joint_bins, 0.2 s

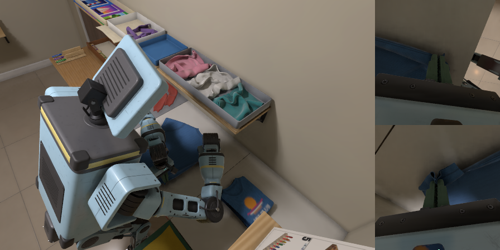R joints 72 33 -51 101 53 -93 -17, 534 -170 825, 18 13 -97, -91 41 -11, 3. L joints 89 -3 -94 108 59 -85 21, 272 -130 809, 1 -19 -98, -100 0 -1, 3. Torso joints 416. Base. Camera 1 -578 1831, 44 49 -75, 77 -64 3

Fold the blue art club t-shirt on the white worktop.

136 117 121 127 122 115 136 3 127 138 130 140 125 132 129 2 128 128 128 128
